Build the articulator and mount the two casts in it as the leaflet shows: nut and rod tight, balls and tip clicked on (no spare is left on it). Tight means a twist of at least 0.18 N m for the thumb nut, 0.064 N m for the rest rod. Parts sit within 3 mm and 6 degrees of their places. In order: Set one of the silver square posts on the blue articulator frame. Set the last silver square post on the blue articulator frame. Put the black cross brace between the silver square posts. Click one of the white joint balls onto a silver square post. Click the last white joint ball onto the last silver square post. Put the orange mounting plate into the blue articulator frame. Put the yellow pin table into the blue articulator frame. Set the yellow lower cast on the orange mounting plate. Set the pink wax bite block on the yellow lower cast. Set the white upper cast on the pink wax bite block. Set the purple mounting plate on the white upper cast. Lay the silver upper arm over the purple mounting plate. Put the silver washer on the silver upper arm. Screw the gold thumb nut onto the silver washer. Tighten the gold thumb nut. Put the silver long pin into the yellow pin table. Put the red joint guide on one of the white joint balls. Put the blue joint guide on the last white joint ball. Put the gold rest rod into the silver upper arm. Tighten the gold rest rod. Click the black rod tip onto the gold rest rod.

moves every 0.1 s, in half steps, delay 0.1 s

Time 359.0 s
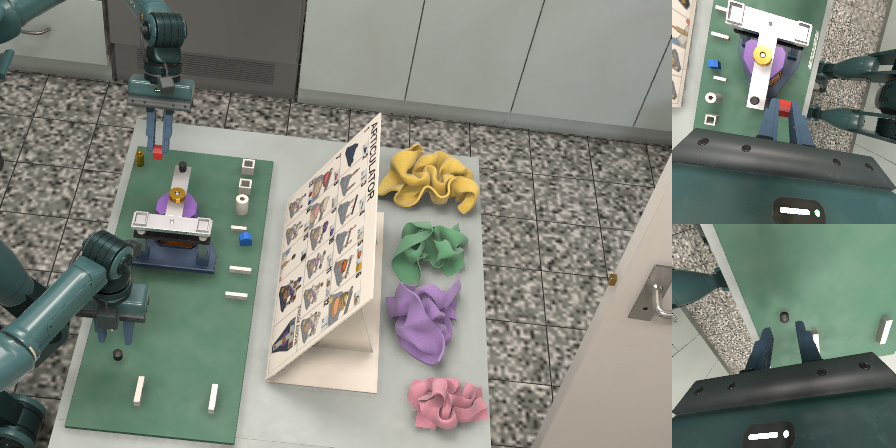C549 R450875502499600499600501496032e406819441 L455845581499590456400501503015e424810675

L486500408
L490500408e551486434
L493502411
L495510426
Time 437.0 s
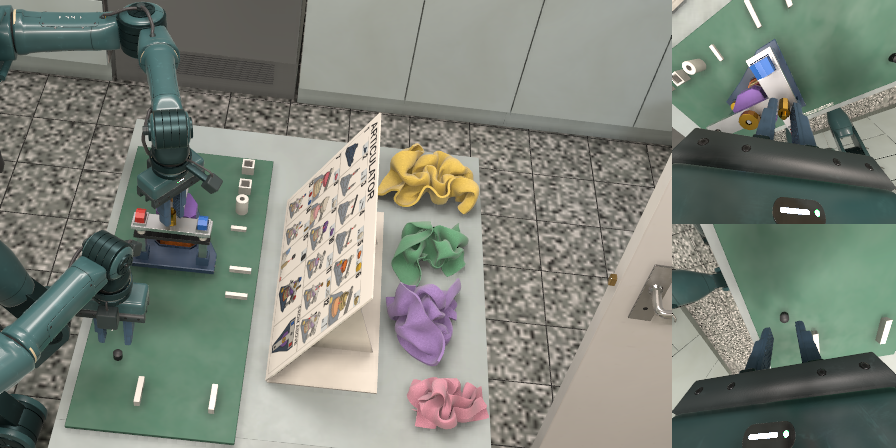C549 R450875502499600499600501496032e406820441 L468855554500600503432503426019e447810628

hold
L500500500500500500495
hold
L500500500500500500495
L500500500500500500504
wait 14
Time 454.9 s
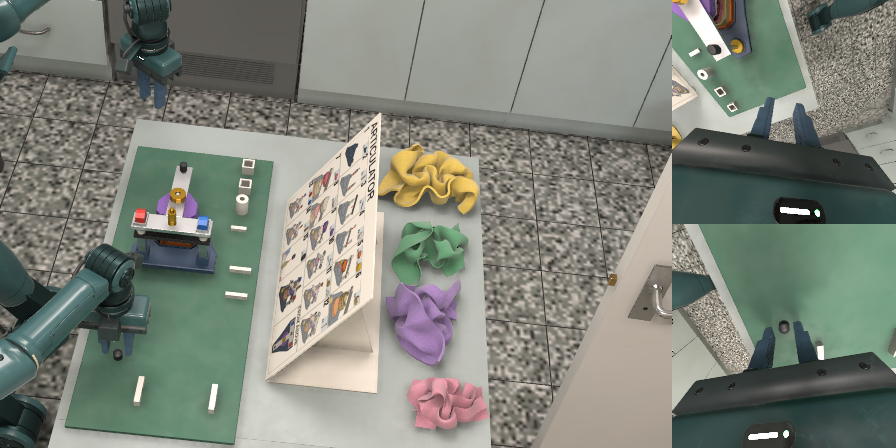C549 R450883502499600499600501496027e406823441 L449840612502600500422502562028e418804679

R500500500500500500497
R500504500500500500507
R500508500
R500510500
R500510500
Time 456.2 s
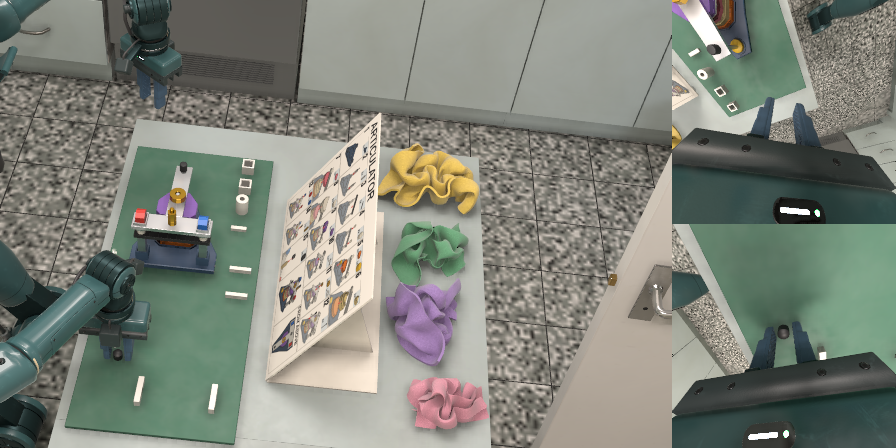C549 R450887502499600499600501496024e406825442 L449840612502600500422502562028e418804679

R500500500500500500476
hold
hold
hold
hold
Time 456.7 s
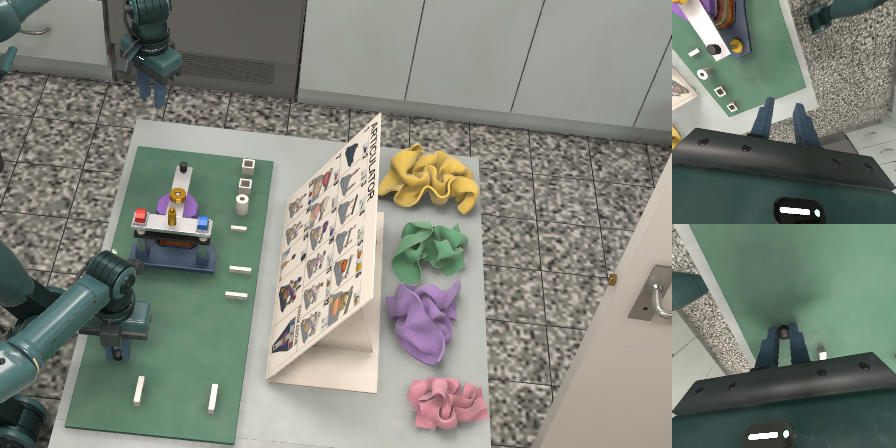C549 R450887502499600499600501496015e406825442 L449840612502600500422502562028e418804679

hold
R500478500
R500454500
R503432504
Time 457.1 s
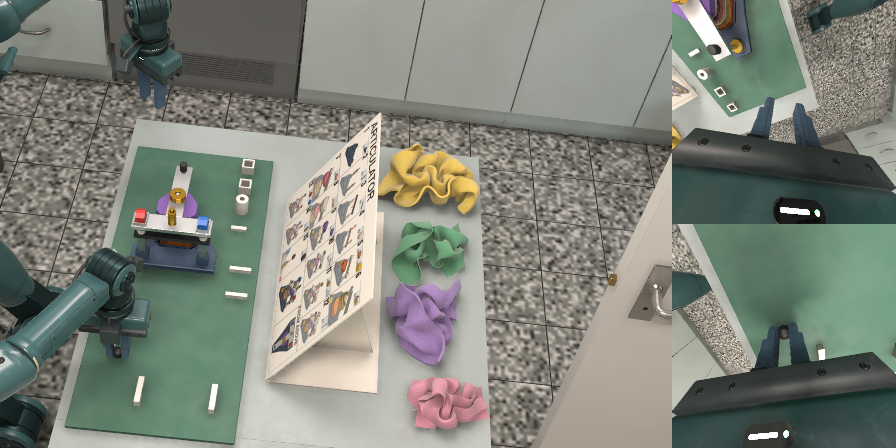C549 R450882502499600499600501496015e406823441 L449840612502600500422502562028e418804679

R504420509
R509418527
R513426545
R520436555 L500500500
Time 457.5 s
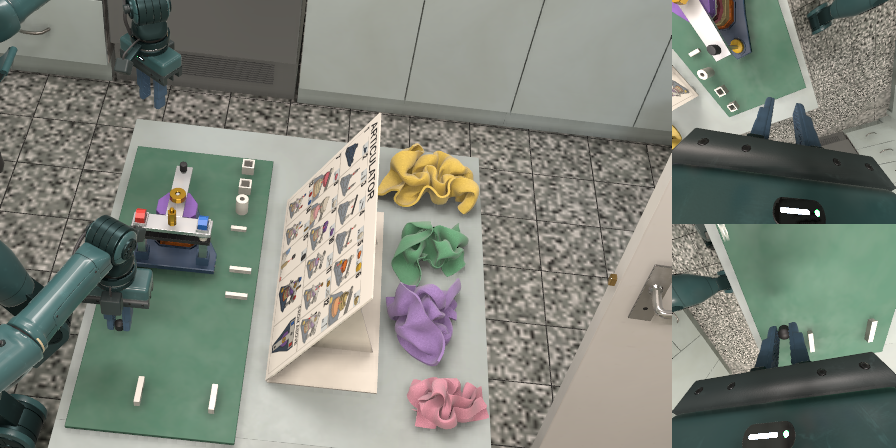C549 R452865507499600499600501496015e411817445 L449840612502600500422502562028e418804679

R526440560
R526442564e552466553
R524442568
R522444567e543454557
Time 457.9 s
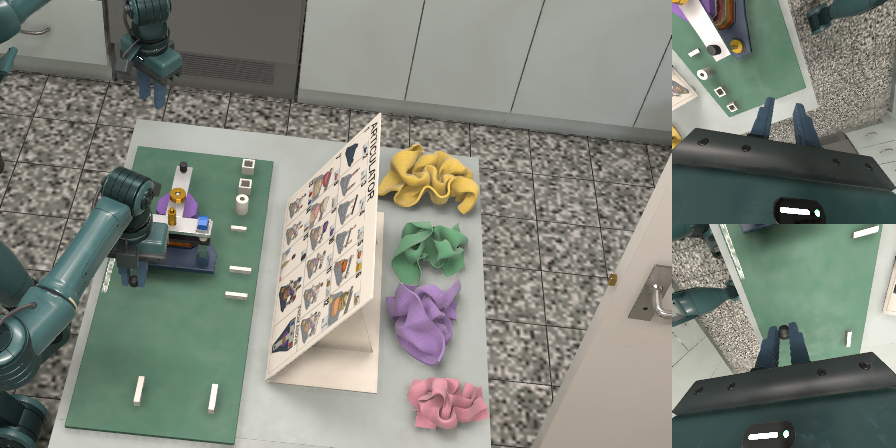C549 R458851523498600499600501496015e423811457 L449840612502600500422502562028e418804679

R523446570e539446562
R525456575
R528466583
R529480586
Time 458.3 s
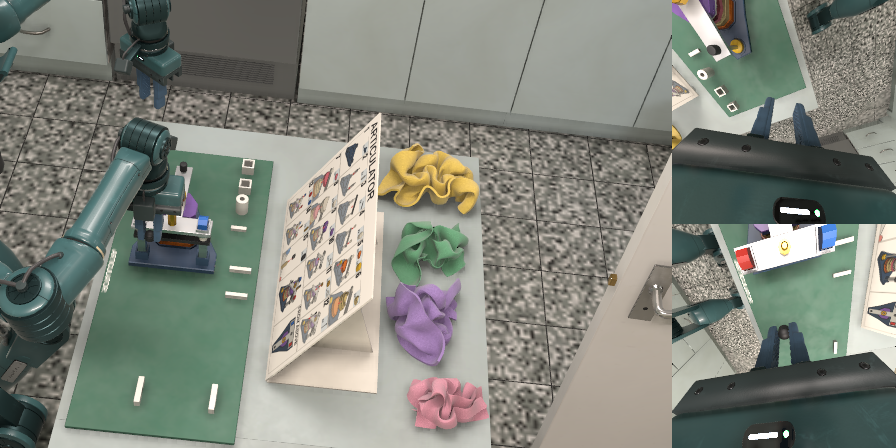C549 R463842538498600499600502496015e432802472 L449840612502600500422502562028e418804679

R526494587
R521508575
R516518557
R509526531
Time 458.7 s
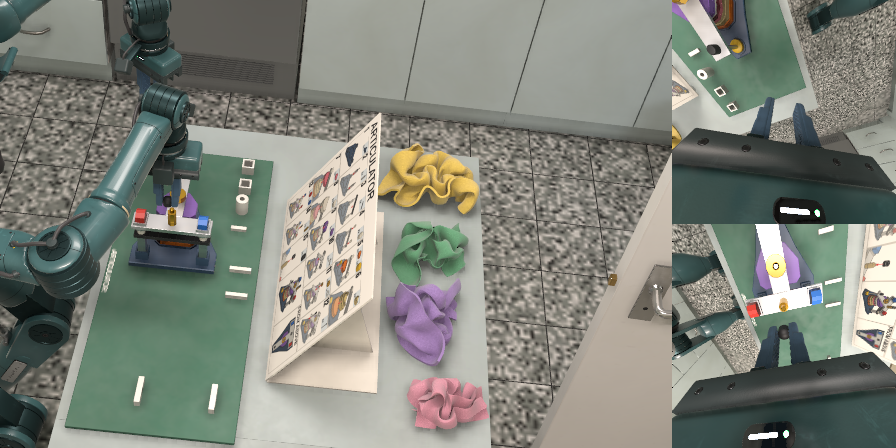C549 R468844555498600499600501496015e437801487 L449840612502600500422502562028e418804679

R503528513
R499518502
hold
hold
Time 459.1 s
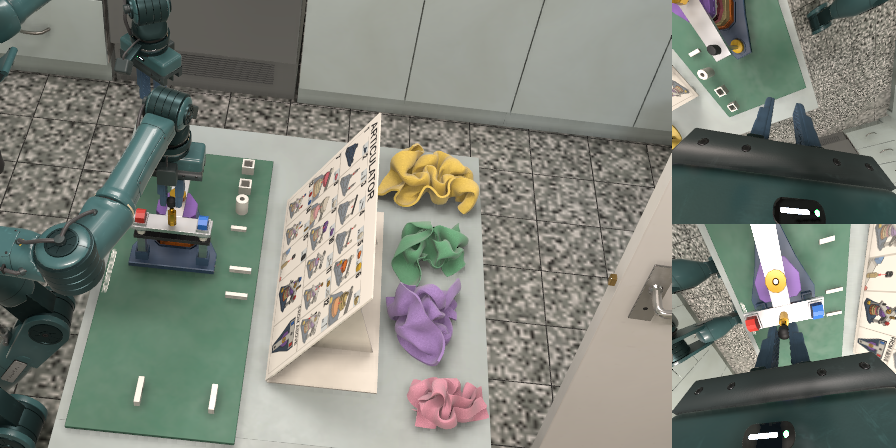C549 R468847555499600499600501496015e438803488 L449840612502600500422502562028e418804679

hold
R501502498
R501504498
R500506500
R500508500
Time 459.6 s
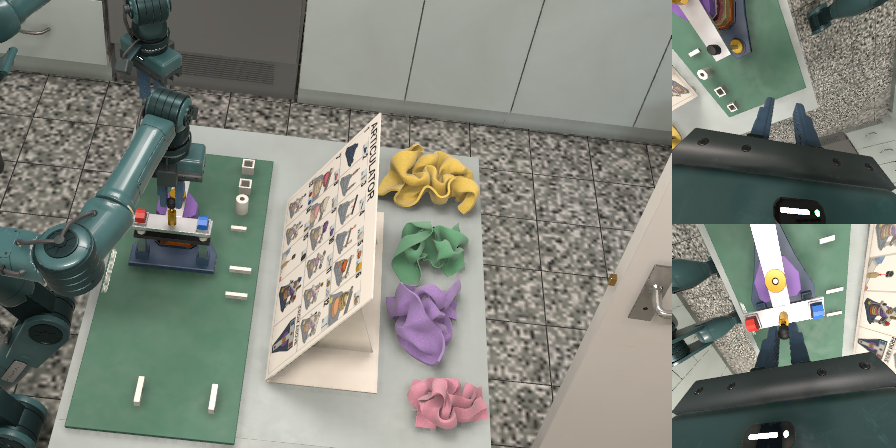C549 R468848555499600499600501496015e438803488 L449840612502600500422502562028e418804679

R500508500
R500506500
R500506500
R500506500
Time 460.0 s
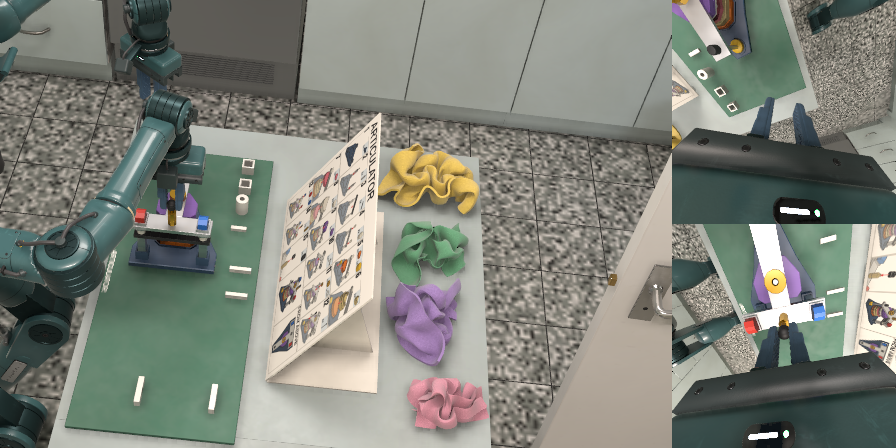C549 R468849555499600499600501496015e438804488 L449840612502600500422502562028e418804679

R500506500
R502508501
R502508501
R500508500
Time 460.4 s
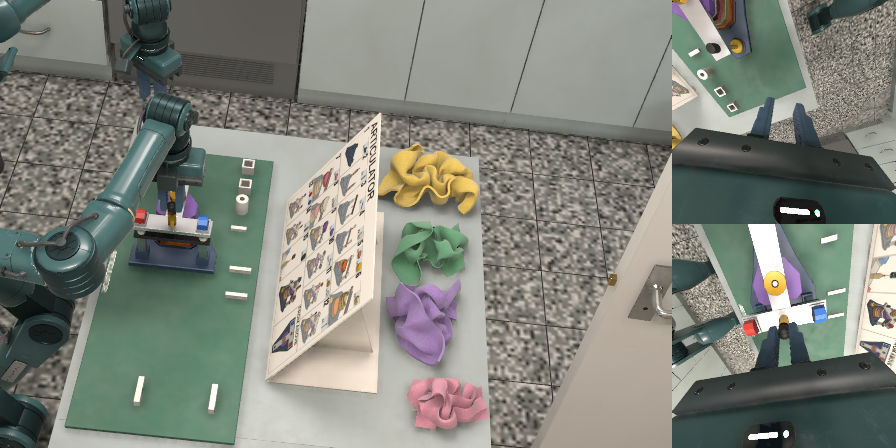C549 R468850555499600499600501496015e438805488 L449840612502600500422502562028e418804679

R500508500
R500500500
hold
hold
hold
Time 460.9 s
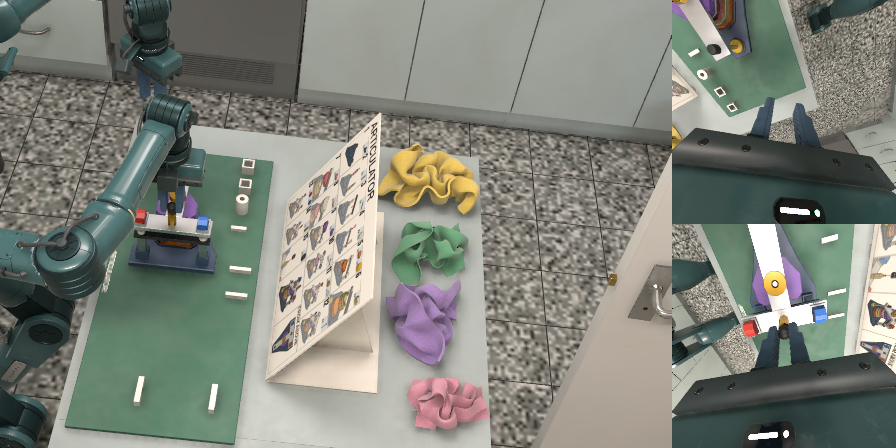C549 R468851555499600499600501496015e438805488 L449840612502600500422502562028e418804679

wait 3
R500502500
R500504500
hold
R500508500
hold
R500510500
R501512498
R501514498
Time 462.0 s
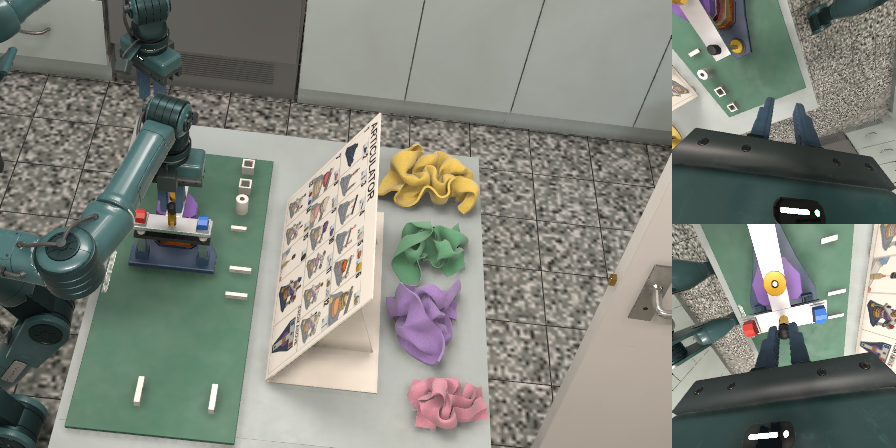C549 R468851555499600499600501496015e438805488 L449840612502600500422502562028e418804679

R501514498
R501514498
R500514500
hold
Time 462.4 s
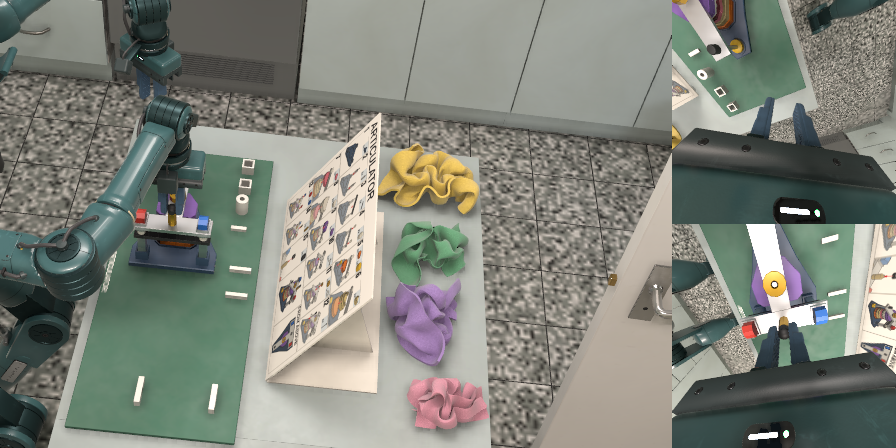C549 R468852556499600499600501496015e438805488 L449840612502600500422502562028e418804679

R501514498
R501516498
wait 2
R501512498
R500508500
R500506500
R501504498
hold
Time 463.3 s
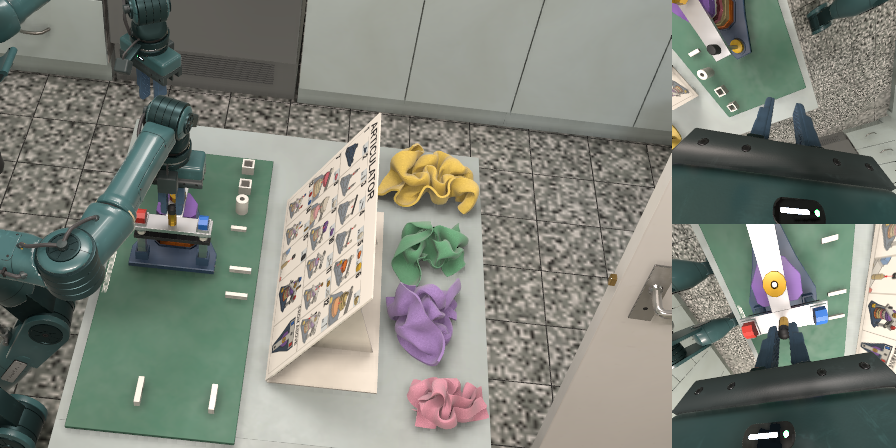C549 R468852555499600499600501496015e438805488 L449840612502600500422502562028e418804679

hold
R500504500500500500515
hold
hold
hold
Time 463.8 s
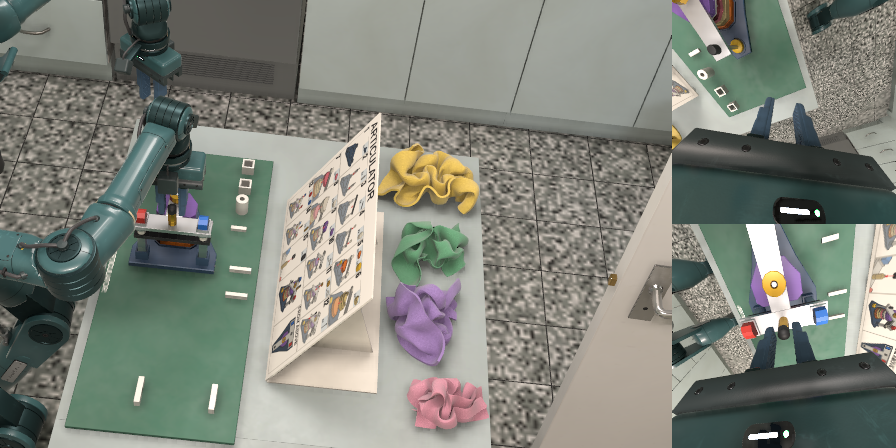C549 R468852555499600499600501496030e438806488 L449840612502600500422502562028e418804679

hold
hold
R498480499
R499458497
R498442481
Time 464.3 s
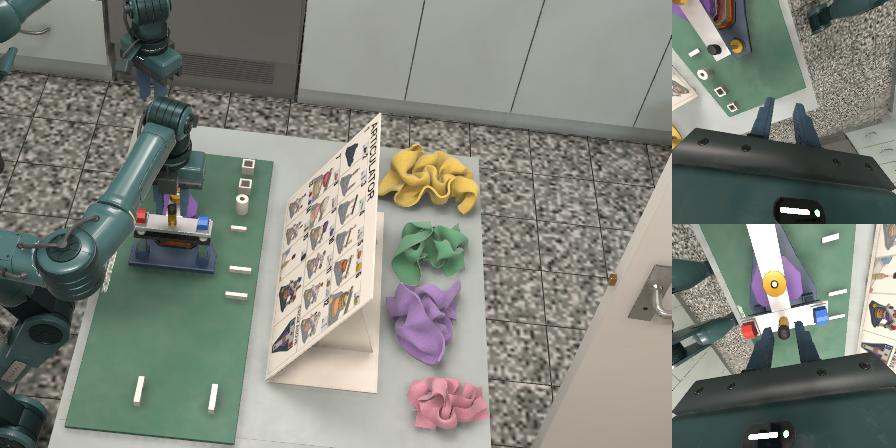C549 R468849555499600499600501496030e438803488 L449840612502600500422502562028e418804679

R495444462e486460471
R492466436e475464443
R489492414
R489504405
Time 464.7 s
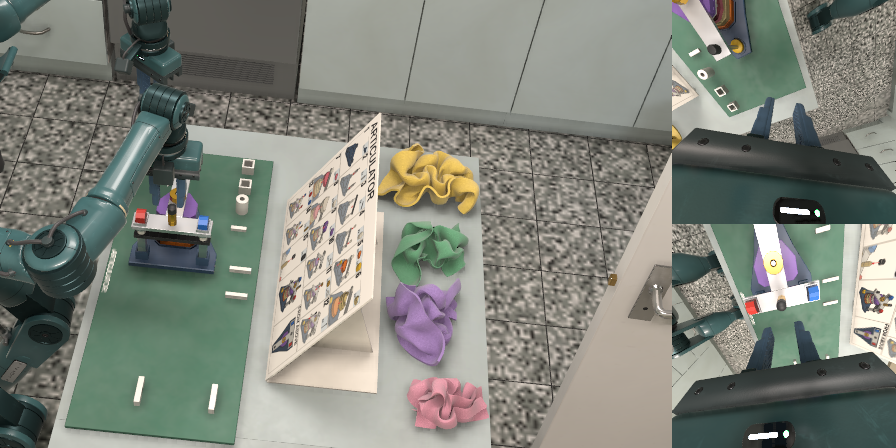C549 R467840545499600499600501496030e433798476 L449840612502600500422502562028e418804679

R490502408
R491502420
R492500431
R495500448
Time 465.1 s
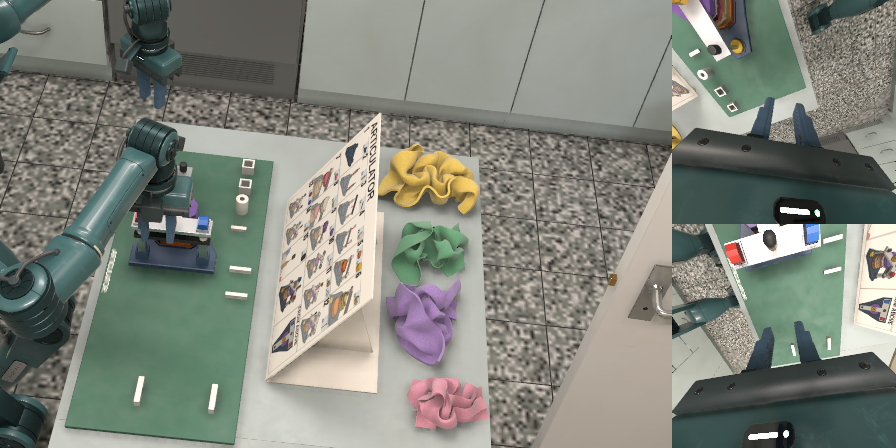C549 R465841526499600499600501496030e425800462 L449840612502600500422502562028e418804679

R497498465
R500500482
hold
R500500500
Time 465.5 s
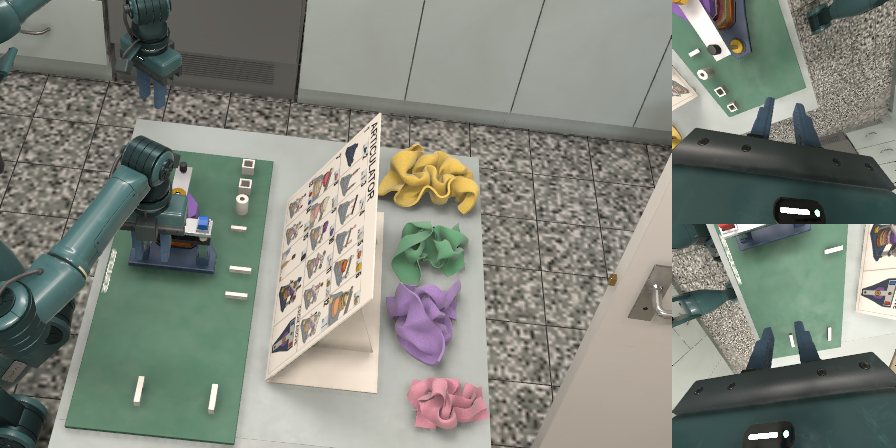C549 R464841520499600499600501496030e423801459 L449840612502600500422502562028e418804679

hold
hold
hold
hold
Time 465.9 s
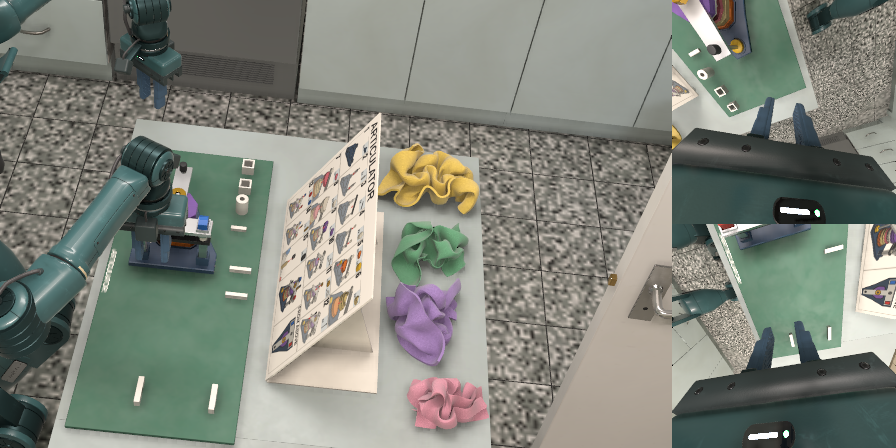C549 R464841520499600499600501496030e423801459 L449840612502600500422502562028e418804679

hold
hold
hold
hold
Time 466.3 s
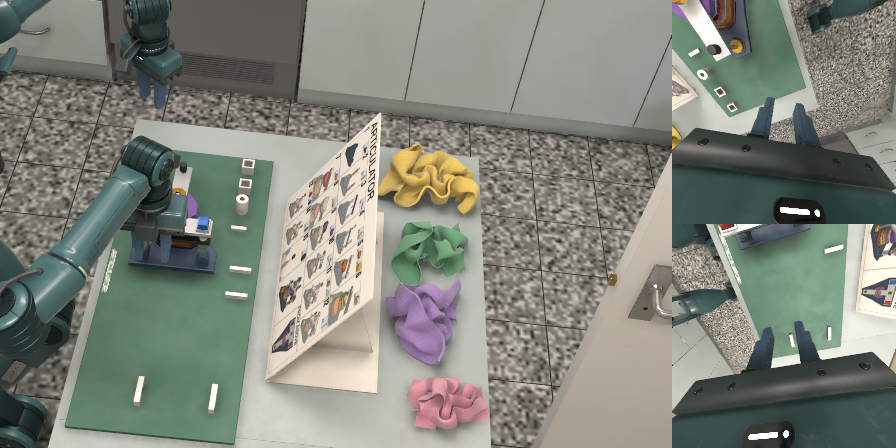C549 R464841520499600499600501496030e423801459 L449840612502600500422502562028e418804679

done
